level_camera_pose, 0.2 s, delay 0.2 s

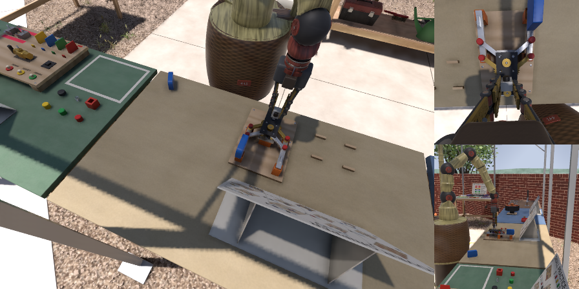R 225 532 500, 0 100 0, -93 0 37, 25. Base. Camera 1501, 3 83 55, 100 -4 0
R556633375500600500407500537025 B500500500

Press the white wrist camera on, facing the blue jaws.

R556634375500600500407500537014
